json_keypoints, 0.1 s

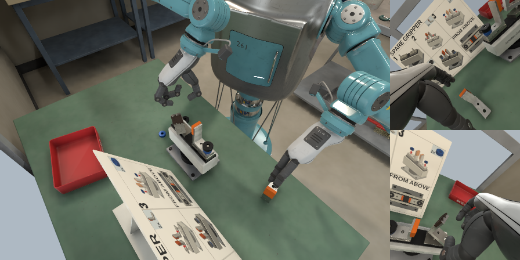R 545 -49 200, 1 19 -98, 73 -68 -12, 23, tips 17 20 107, 17 73 107, 6 44 74. L 533 259 133, 0 0 -100, -94 35 0, 96, tips 15 12 123, 21 -106 124, 4 -106 125. Base. Camera 885 196 622, -53 -31 -79, -52 86 1
{"right": {"points": [542.9, -71.8, 317.5, 528.8, -34.4, 202.3, 560.2, -63.5, 197.1], "thumb": [16.5, 20.3, 106.8], "index": [16.8, 73.3, 107.2], "middle": [6.4, 43.6, 74.3]}, "left": {"points": [533.6, 258.5, 252.7, 479.0, 279.0, 132.9, 587.6, 238.2, 132.6], "thumb": [15.2, 12.0, 123.1], "index": [21.2, -105.6, 124.3], "middle": [4.1, -106.2, 125.3]}, "base": [0.0, 0.0, 0.000]}

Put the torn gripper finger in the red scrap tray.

{"right": {"points": [544.4, -79.6, 293.9, 525.8, -44.3, 178.7, 555.1, -75.0, 172.6], "thumb": [16.6, 20.3, 106.6], "index": [16.6, 72.6, 107.5], "middle": [6.4, 43.3, 74.1]}, "left": {"points": [533.7, 258.4, 252.5, 479.1, 278.9, 132.6, 587.7, 238.1, 132.3]}}
